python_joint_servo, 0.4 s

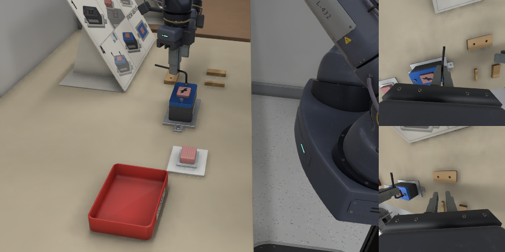R joints 21 35 -1 88 6 58 -24, 487 -299 78, 0 42 -91, 0 -91 -42, 18. L joints -41 64 -6 63 -11 66 25, 496 -141 97, 0 -1 -100, -33 -94 1, 4. Torso joints 537. Base. Camera 376 770 521, 6 -84 -54, -99 -12 6
right.servo_j([0.363, 0.609, -0.011, 1.542, 0.105, 1.019, -0.425])
right.gripper.move(0.018)
left.servo_j([-0.723, 1.117, -0.097, 1.096, -0.195, 1.145, 0.434])
left.gripper.move(0.004)
torso.move(0.537)
base.move(0.000, 0.000, 0.000)

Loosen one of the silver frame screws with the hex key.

left.servo_j([-0.743, 1.101, -0.163, 1.126, -0.141, 1.123, 0.674])
left.gripper.move(0.000)
